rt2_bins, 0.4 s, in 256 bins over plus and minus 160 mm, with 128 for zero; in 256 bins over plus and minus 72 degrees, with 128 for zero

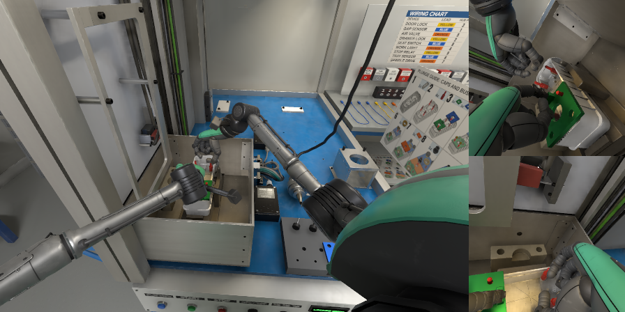R 595 -304 993, -6 29 -96, 96 27 2, 10, tips 17 29 107, 17 65 108, 7 44 74, -10 40 66, -22 39 60. L 512 -208 973, 34 16 -93, -74 65 -16, 0, tips 33 -78 95, 29 -110 121, 5 -40 64, -10 -37 59, -22 -38 54. Base. Head -36 36. Camera 82 -50 1436, 65 -47 -60, -58 -81 2

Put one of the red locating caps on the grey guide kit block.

0 146 137 119 130 131 128 229 128 128 128 128 128 128 128 128 128 128 128 128 128 128 128 128 128 128 128 128 128 255 128 128 128 128 129 129 128 128 128 128 128 128 128 128 128 128 128 128 128 128
